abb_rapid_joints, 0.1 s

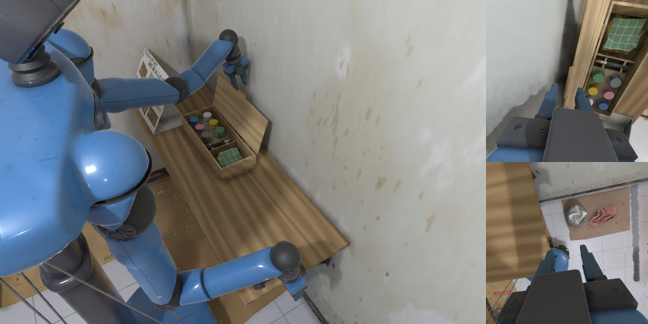R joints 22 -3 118 4 -104 -22, 413 -351 935, 20 0 -98, 1 -100 0, 50. L joints 24 56 52 5 -97 -113, 699 463 1107, 22 1 -98, -98 -1 -22, 36. Torso joints 756. Base. Camera 78 -659 1900, 35 62 -71, 87 -50 -1
T_ROB_R: MoveAbsJ [22.4,-3.3,117.8,3.5,-103.9,-21.6], vmax, fine, tool0;
T_ROB_R: g_MoveTo 50.1;
T_ROB_L: MoveAbsJ [24.2,56.3,52.0,5.3,-97.3,-112.6], vmax, fine, tool0;
T_ROB_L: g_MoveTo 35.6;
Set_torso [756.2];
Set_base [0.0,0.0,0.0];

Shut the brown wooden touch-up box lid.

T_ROB_L: MoveAbsJ [24.2,54.6,50.7,5.3,-94.3,-112.9], vmax, fine, tool0;
Set_base [0.1,-0.1,0.0];
